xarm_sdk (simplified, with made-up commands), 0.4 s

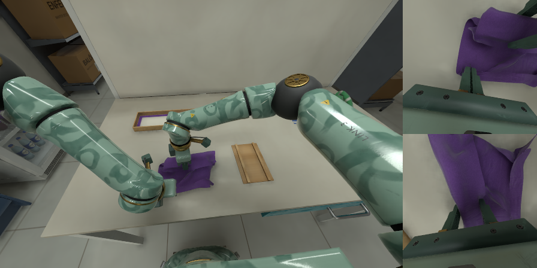R 454 32 821, 1 0 -100, -99 -10 -1, 43. L 348 108 820, 31 1 -95, 1 -100 0, 2. Base. Head -6 49. Camera 169 -8 1309, 66 -6 -75, -10 -100 0
right.set_servo_cartesian([453.6, 32.2, 820.9, -179.6, 0.0, -84.2])
right.set_gripper_position(330)
left.set_servo_cartesian([348.2, 108.2, 819.6, -179.8, -18.1, 0.2])
left.set_gripper_position(15)
base.move(0.0, 0.0, 0.0)
head.move(-5.6, 48.7)

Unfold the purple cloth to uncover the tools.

right.set_servo_cartesian([455.6, 31.4, 831.5, -179.9, 0.1, -84.8])
right.set_gripper_position(323)
left.set_servo_cartesian([348.3, 108.3, 819.1, -179.8, -18.1, 0.2])
left.set_gripper_position(11)
base.move(-0.1, 0.1, 0.0)
